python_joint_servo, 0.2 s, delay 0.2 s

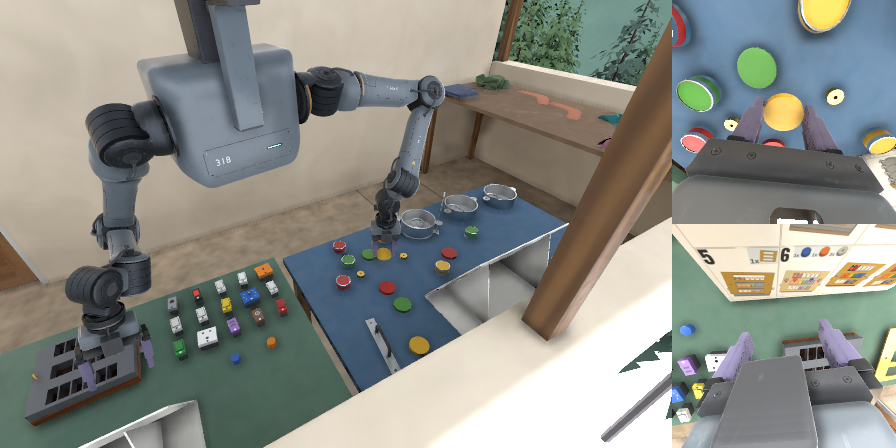R joints -33 15 13 139 51 -103 -51, 250 -428 182, 17 -18 -97, -1 -98 18, 94. L joints 66 78 -124 124 -40 -33 87, 205 362 53, 0 0 -100, 58 82 0, 53. Torso joints 539. Base. Camera 824 -267 835, -66 46 -60, 59 81 -3
right.servo_j([-0.570, 0.270, 0.224, 2.427, 0.892, -1.793, -0.885])
right.gripper.move(0.094)
left.servo_j([1.154, 1.361, -2.158, 2.169, -0.699, -0.576, 1.517])
left.gripper.move(0.053)
torso.move(0.539)
base.move(0.000, 0.000, 0.000)

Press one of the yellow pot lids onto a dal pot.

right.servo_j([-0.568, 0.273, 0.224, 2.426, 0.891, -1.794, -0.883])
left.servo_j([1.131, 1.670, -2.159, 2.236, -0.632, -0.520, 1.237])
left.gripper.move(0.043)
